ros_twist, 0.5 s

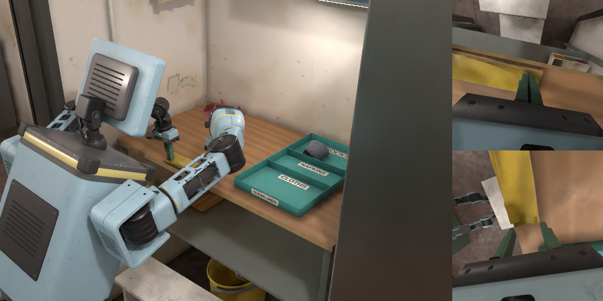R 599 -44 62, -10 10 -99, 99 -1 -10, 50. L 576 183 31, 9 -13 -99, 7 99 -13, 3. Base. Camera -555 -1113 969, 66 58 -47, 66 -75 0

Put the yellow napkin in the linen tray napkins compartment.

right_twist: {linear: {x: 0.000, y: 0.000, z: 0.000}, angular: {x: 0.00, y: 0.00, z: 0.00}}
right_gripper: {position: 0.050}
left_twist: {linear: {x: 0.000, y: 0.009, z: 0.000}, angular: {x: -0.01, y: -0.01, z: 0.00}}
left_gripper: {position: 0.013}
cmd_vel: {linear: {x: 0.000, y: 0.000}, angular: {z: 0.000}}
